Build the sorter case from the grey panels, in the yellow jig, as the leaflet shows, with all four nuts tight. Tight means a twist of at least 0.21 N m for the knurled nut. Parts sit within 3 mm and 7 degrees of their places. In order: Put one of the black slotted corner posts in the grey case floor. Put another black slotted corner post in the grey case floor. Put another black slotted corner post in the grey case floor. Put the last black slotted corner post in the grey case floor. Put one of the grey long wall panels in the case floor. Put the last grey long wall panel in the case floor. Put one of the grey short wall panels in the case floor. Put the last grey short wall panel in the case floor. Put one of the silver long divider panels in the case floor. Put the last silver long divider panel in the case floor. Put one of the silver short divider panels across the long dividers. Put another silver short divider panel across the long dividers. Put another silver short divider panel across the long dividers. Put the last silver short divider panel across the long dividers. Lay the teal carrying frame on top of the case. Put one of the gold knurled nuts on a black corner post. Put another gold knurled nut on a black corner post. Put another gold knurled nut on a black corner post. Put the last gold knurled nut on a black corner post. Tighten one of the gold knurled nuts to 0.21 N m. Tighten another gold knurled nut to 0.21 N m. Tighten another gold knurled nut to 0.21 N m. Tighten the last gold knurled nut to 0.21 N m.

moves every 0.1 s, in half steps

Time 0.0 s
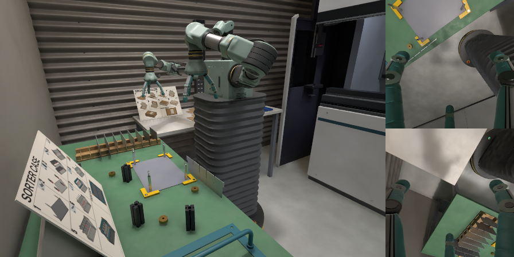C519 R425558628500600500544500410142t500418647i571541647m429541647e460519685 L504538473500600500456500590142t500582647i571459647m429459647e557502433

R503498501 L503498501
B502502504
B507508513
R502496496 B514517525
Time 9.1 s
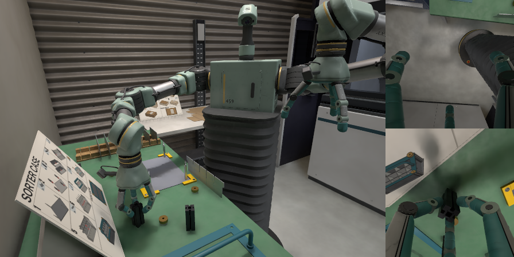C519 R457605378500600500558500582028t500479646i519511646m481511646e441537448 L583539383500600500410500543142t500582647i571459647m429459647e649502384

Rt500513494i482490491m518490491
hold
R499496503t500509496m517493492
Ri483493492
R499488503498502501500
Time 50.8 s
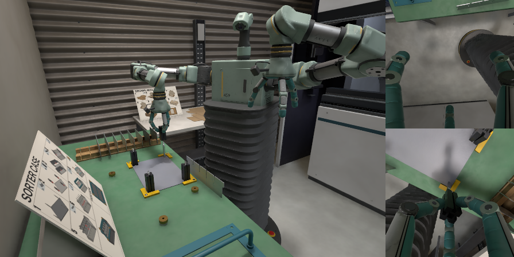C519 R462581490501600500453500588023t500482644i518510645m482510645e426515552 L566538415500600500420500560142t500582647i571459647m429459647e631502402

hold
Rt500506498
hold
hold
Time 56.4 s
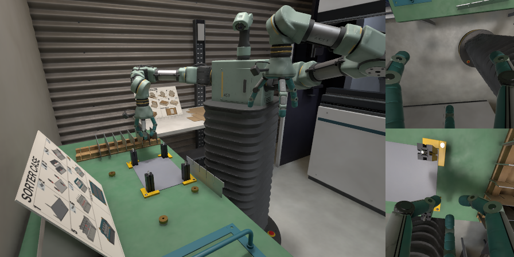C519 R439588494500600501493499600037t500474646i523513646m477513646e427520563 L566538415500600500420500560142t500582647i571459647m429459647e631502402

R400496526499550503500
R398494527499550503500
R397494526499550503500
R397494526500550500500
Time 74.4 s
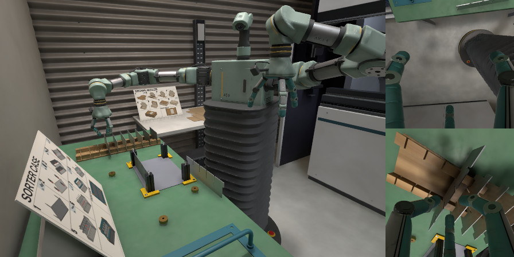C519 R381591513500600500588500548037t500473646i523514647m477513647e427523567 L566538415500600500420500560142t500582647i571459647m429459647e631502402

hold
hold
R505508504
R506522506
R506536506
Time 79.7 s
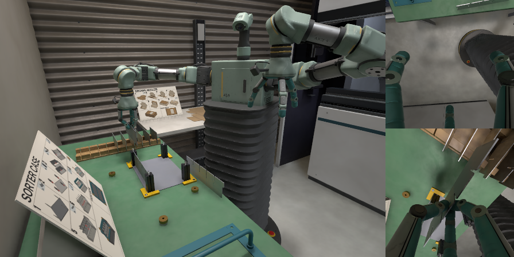C519 R425576491499600500588501548000t500491646i506504646m496504646e427517562 L566538415500600500420500560142t500582647i571459647m429459647e631502402

R629492439
R630494438
R630492438499498498500
R629490436
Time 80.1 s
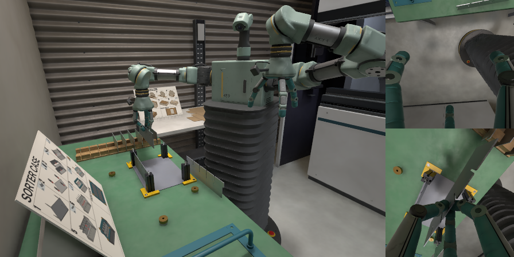C519 R446576480499600500588501548000t500491646i506504646m496504646e426517548 L566538415500600500420500560142t500582647i571459647m429459647e631502402

R629486436
R628490437
R623496442
R605512450
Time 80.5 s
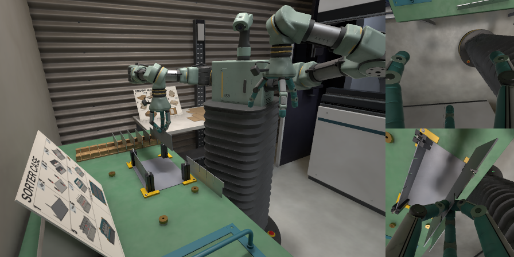C519 R466575470500600500588500548000t500491646i506504646m496504646e429518530 L566538415500600500420500560142t500582647i571459647m429459647e631502402

R582526461
R551536477
R527538491
R509526499
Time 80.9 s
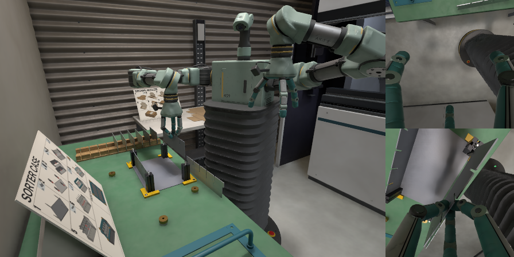C519 R477580464500600500588500548000t500491646i506504646m496504646e433522519 L566538415500600500420500560142t500582647i571459647m429459647e631502402

hold
hold
hold
hold
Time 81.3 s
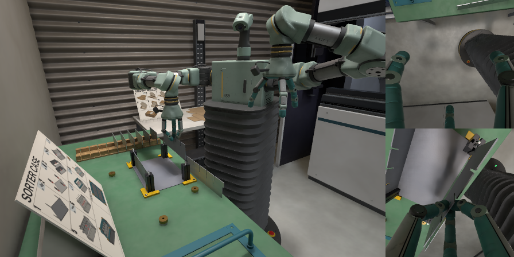C519 R477582464500600500588500548000t500491646i506504646m496504646e433523519 L566538415500600500420500560142t500582647i571459647m429459647e631502402

hold
hold
R499498505
hold
hold
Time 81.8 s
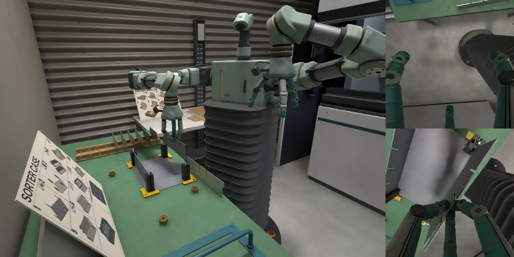C519 R477582464500600500588500548000t500491646i506504646m496504646e432523519 L566538415500600500420500560142t500582647i571459647m429459647e631502402

hold
hold
R498498501498502501500
R497502499497504502500
R497506499
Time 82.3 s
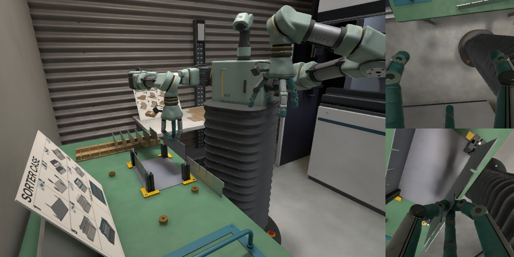C519 R477582464500600499588501548000t500491646i506504646m496504646e432524519 L566538415500600500420500560142t500582647i571459647m429459647e631502402

R498510501497504499500
R498512501
R499512503
R499512503498500501500
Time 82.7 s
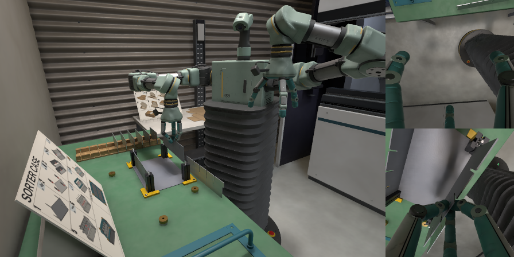C519 R476585464500600498589501546000t500491646i506504646m496504646e432525520 L566538415500600500420500560142t500582647i571459647m429459647e631502402

R499512503
R501512502
R501508502
hold
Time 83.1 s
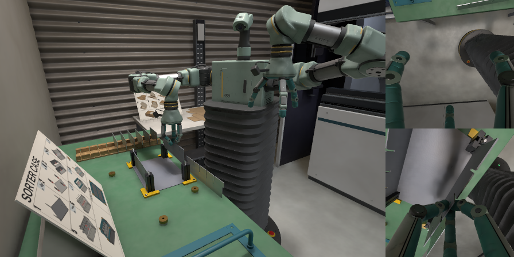C519 R476587464500600498589502546000t500491646i506504646m496504646e432527520 L566538415500600500420500560142t500582647i571459647m429459647e631502402

hold
hold
R499506503
R499518503
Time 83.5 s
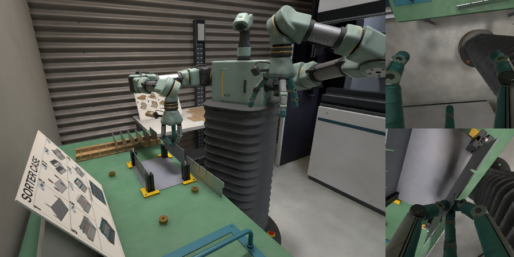C519 R476588464500600497589502546000t500491646i506504646m496504646e432527520 L566538415500600500420500560142t500582647i571459647m429459647e631502402

R499532503
R502540503
R500546504
R500546504499498503500
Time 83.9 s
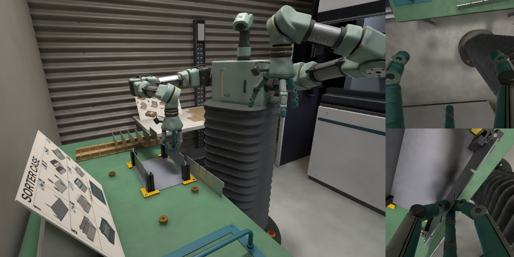C519 R476595464499600498589502546000t500491646i506504646m496504646e432531520 L566538415500600500420500560142t500582647i571459647m429459647e631502402

R500542504
R499536503
R499528503500500500500
R499518503
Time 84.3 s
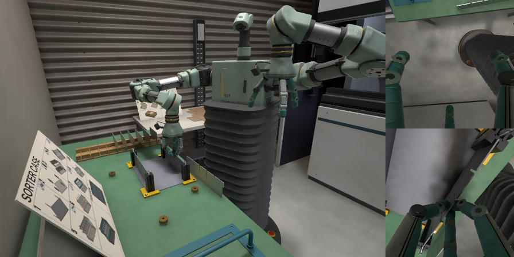C519 R476602464499600498588502547000t500491646i506504646m496504646e433536520 L566538415500600500420500560142t500582647i571459647m429459647e631502402

R501510502
hold
hold
hold
R499496503
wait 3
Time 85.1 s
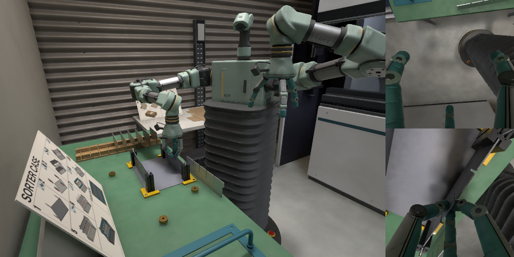C519 R476602464499600498588502547000t500491646i507504646m495504646e433536520 L566538415500600500420500560142t500582647i571459647m429459647e631502402

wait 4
Rt500511494i487492491m513491490
Rt500503499i496498498m504497498
Rt500499500i501500500m499500500
Rt500498500i502501500m498501500
Rt500497499i503501499m497501499
Rt500496499i503502499m496502499
Rt500490500i510505500m487506500
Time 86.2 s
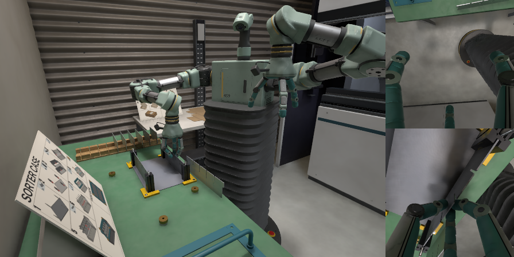C519 R476602464499600498588502547007t500487646i509506645m493506646e433536520 L566538415500600500420500560142t500582647i571459647m429459647e631502402

Rt500492500m486506500
Rm491504501
Rm497501501
R502496503
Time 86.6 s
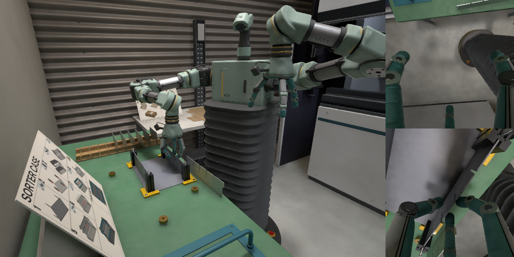C519 R476602464499600498588502547027t500479646i518511646m481511647e433536520 L566538415500600500420500560142t500582647i571459647m429459647e631502402

R504488502
R504474502t500500501
R502450503
R494434513
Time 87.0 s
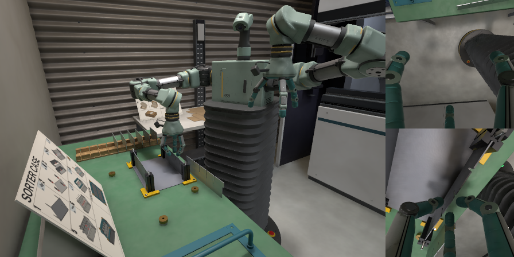C519 R476598464499600497588502547027t500479647i519511646m481511647e433534520 L566538415500600500420500560142t500582647i571459647m429459647e631502402

R474430543
R454440576
R438460604
R430476615
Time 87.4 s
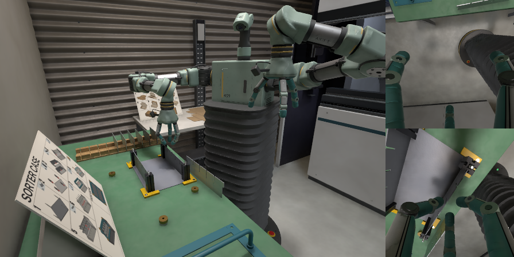C519 R469589475499600497588503547027t500479647i519511646m481511647e429528531 L566538415500600500420500560142t500582647i571459647m429459647e631502402

R426488622502500499500
R424492623
R424494623
R426494622502498499500
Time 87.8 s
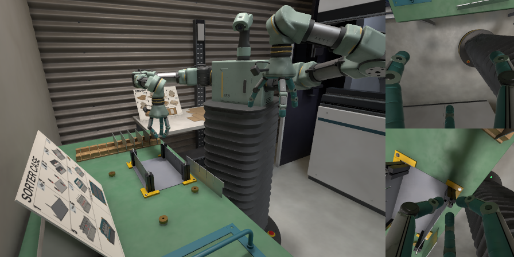C519 R456588495499600498588502547027t500479647i519511646m481511647e426526557 L566538415500600500420500560142t500582647i571459647m429459647e631502402

R427494621
R429496620
R432498621503500501500
R432498621
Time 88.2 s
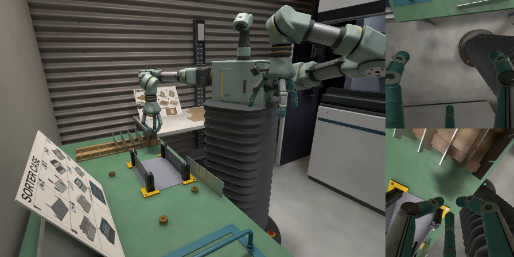C519 R445587515500600498588501548027t500479647i519511646m481511647e431525582 L566538415500600500420500560142t500582647i571459647m429459647e631502402

R432498621503500501500
R432500618
R440506607
R451512591
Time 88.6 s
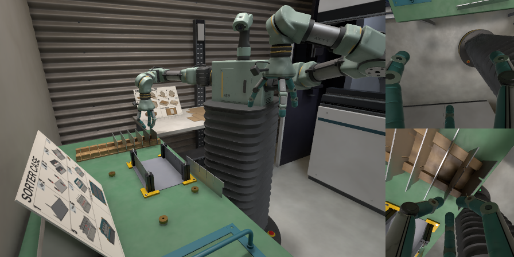C519 R434588533500600499588501548027t500479647i519511646m481511647e441524603 L566538415500600500420500560142t500582647i571459647m429459647e631502402

R467518566
R480520544503500501500
R490516522
hold
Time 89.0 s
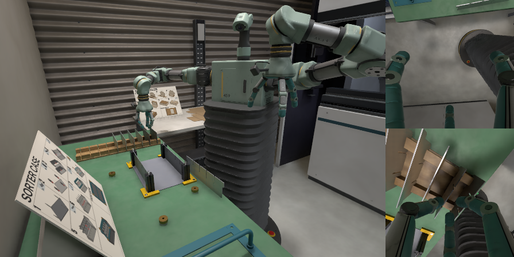C519 R430591540500600500588500548027t500479647i519511646m481511647e446524609 L566538415500600500420500560142t500582647i571459647m429459647e631502402

hold
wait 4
R504496500
hold
hold
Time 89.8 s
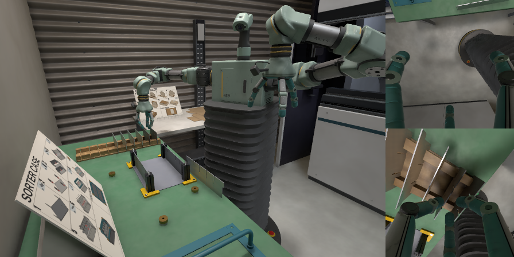C519 R430592540500600500588500548027t500479647i519511646m481511647e446524609 L566538415500600500420500560142t500582647i571459647m429459647e631502402

hold
R500506500
R498514501
R497524502
R499530503
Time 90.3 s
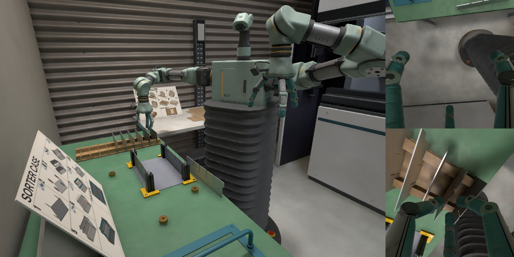C519 R429594540500600500588500548027t500479647i519511646m481511647e445524609 L566538415500600500420500560142t500582647i571459647m429459647e631502402

R501532502
R501530502
R501526502
R501520502
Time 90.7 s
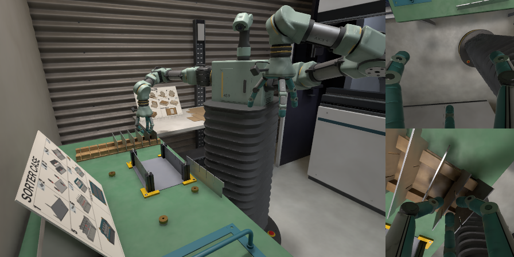C519 R429599540500600500588500548027t500479647i519511646m481511647e445525608 L566538415500600500420500560142t500582647i571459647m429459647e631502402

R503512501
R503504501
hold
hold
Rt500505500i497499501m504498500
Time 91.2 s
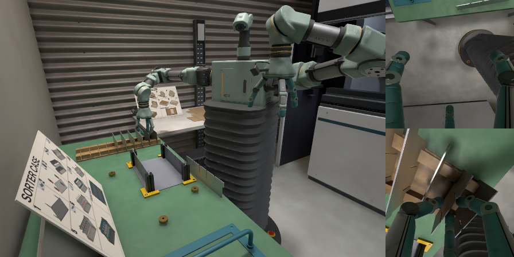C519 R429601540500600500588500548027t500479647i519511646m481511647e445525608 L566538415500600500420500560142t500582647i571459647m429459647e631502402

Rt500506500i497498501m505497500
Rt500506499i496498500m505497499
Rt500506500i495497500m505497500
Rt500505500i495497500m505497500
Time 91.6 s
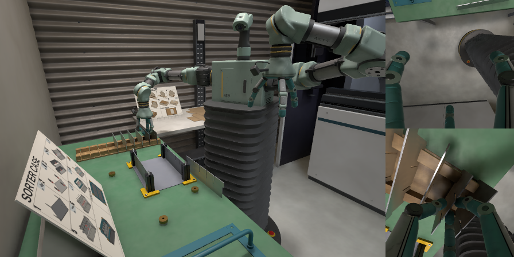C519 R429601540500600500588500548015t500486647i515509647m487508647e445525608 L566538415500600500420500560142t500582647i571459647m429459647e631502402

Rt500505500i495497500
Rt500506500i495497500m505497500
Rt500506500i495497500m505497500
Rt500500499i495497499m501499499
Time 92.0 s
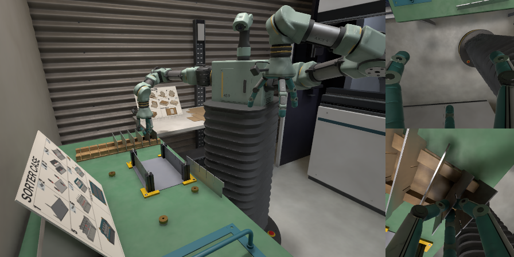C519 R429601540500600500588500548005t500491648i510506648m491506648e445525608 L566538415500600500420500560142t500582647i571459647m429459647e631502402

Rt500499499i494496499
Rt500507497i495496497m507495496
Rt500514494i488492492m514491492
Rt500520490i482489486m521488487
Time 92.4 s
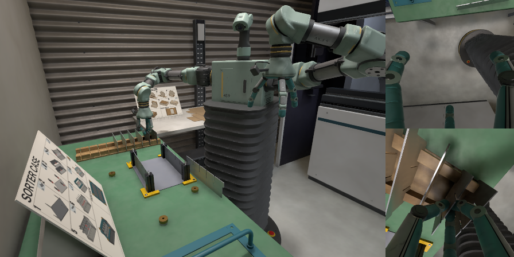C519 R429601540500600500588500548001t500491647i506505647m493505646e445525608 L566538415500600500420500560142t500582647i571459647m429459647e631502402

Rt500519489i481487484m520487485
Ri481488485
R503492501
R504482502i482488486m519487486
R504472502
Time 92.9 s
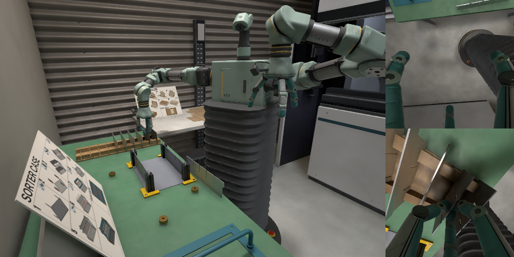C519 R429600541500600500588500548000t500492647i506505646m495505646e445525608 L566538415500600500420500560142t500582647i571459647m429459647e631502402

R504460502
R503442498500494500500
R507418492500486500500
R508408479500474500500
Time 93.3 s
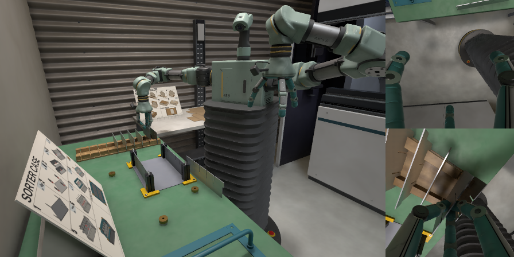C519 R430591540500600500586501551000t500492647i506505646m495505646e445524609 L566538415500600500420500560142t500582647i571459647m429459647e631502402

R514412464500462500500
R516428449500454500500
R518446439500452500500
R517462434500452500500
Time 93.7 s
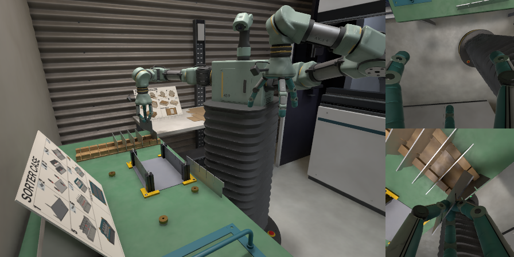C519 R432580532500600500571501571000t500492647i506505646m495505646e442523604 L566538415500600500420500560142t500582647i571459647m429459647e631502402

R519472433500450500500
R520480435500450500500e462492432 Le497500499
R521486432500450500500e463492429
R521490432500452500500e468488429
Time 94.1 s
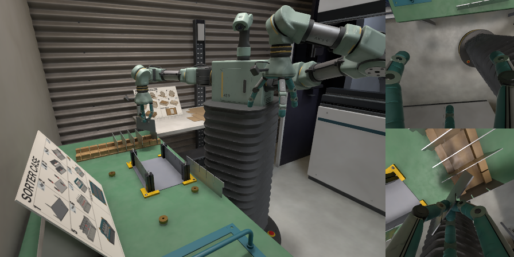C519 R435577520500600500548500588000t500492647i506505646m495505646e435523593 L566538415500600500420500560142t500582647i571459647m429459647e631502402

R520492431500452500500
R519490433500450500500
R519490433500450500500
R520490435499450498500
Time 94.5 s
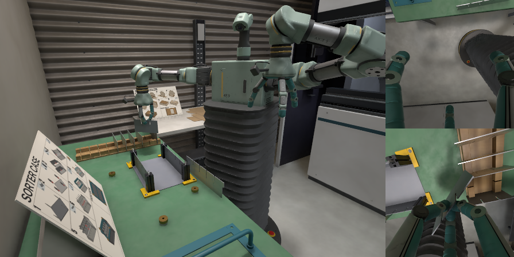C519 R438576509500600500522500598000t500492647i506505646m495505646e431521581 L566538415500600500420500560142t500582647i571459647m429459647e631502402

R520490435499452498500
R522492434498452501500
R519490433498450501500
R521492432498450501500
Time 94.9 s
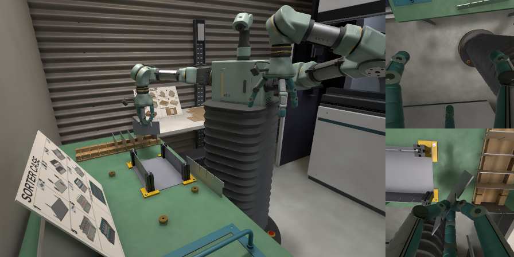C519 R441575498500600500494500600000t500492647i506505646m495505646e428520570 L566538415500600500420500560142t500582647i571459647m429459647e631502402

R519492433500450500500
R522496434500452500500
R520500435500452500500
R519510441500454500500
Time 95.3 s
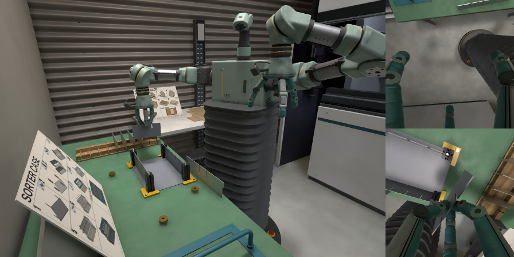C519 R444575487501600500467500594000t500492647i506505646m495505646e426518558 L566538415500600500420500560142t500582647i571459647m429459647e631502402

R516520449498460501500
R511530463498470501500
R507536480
R503532494
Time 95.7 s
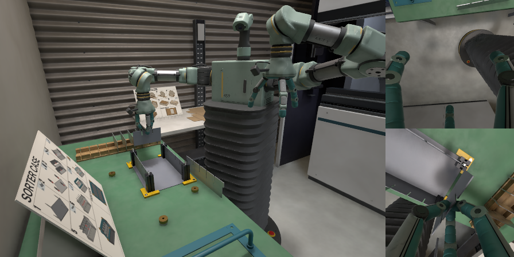C519 R446580481500600500453500588000t500492647i506505646m495505646e426520550 L566538415500600500420500560142t500582647i571459647m429459647e631502402

hold
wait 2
R501498502500500500500
hold
hold
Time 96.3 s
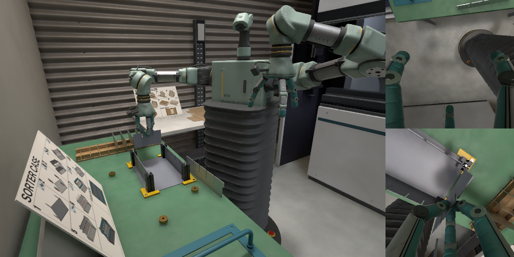C519 R446582481500600500452500588000t500492647i506505646m495505646e426521550 L566538415500600500420500560142t500582647i571459647m429459647e631502402

R503500501498500497500 L501498502
R503506501494500494500
R503510501494500494500
R501512502
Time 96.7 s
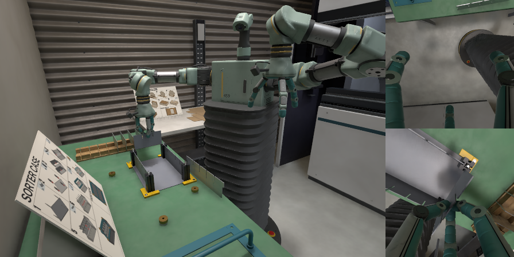C519 R446584481503600498452504588000t500492647i506505646m495505646e426522551 L566538415500600500420500560142t500582647i571459647m429459647e631502402

R501512502
R501512502
R501512502
R502514503
